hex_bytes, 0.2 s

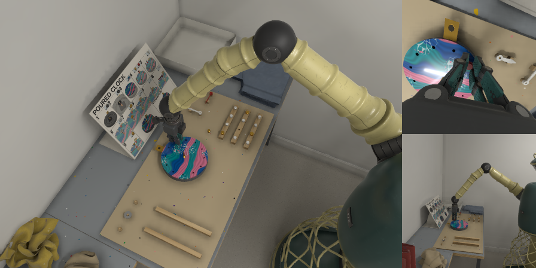R -125 1259 734, 1 100 0, 43 0 90, 12. Base. Camera 1336, -1 86 51, 100 1 0

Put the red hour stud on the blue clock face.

8267CA818800800800FFB800800800
